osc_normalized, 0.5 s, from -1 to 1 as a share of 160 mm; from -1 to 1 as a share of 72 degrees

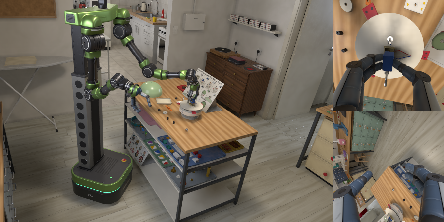R 504 -361 325, 62 -12 -78, -78 -1 -62, 72, tips 0 -45 145, 12 44 147, -12 44 147. L 707 262 156, -3 -3 -100, 59 81 -4, 15, tips 0 15 143, 12 -17 146, -12 -17 146. Base. Camera 1010 -1755 1093, -22 86 -47, 95 29 9

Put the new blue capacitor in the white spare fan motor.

[0.000, 0.000, 0.000, 0.000, 0.000, 0.000, -0.15, 0.000, 0.000, 0.000, 0.000, 0.000, 0.000, 0.000, 0.000, 0.000, -0.003, -0.003, -0.018, 0.000, 0.000, 0.000, 0.99, 0.000, 0.003, 0.010, 0.000, 0.007, -0.006, 0.000, 0.000, 0.000, 0.000, 0.000, 0.000]
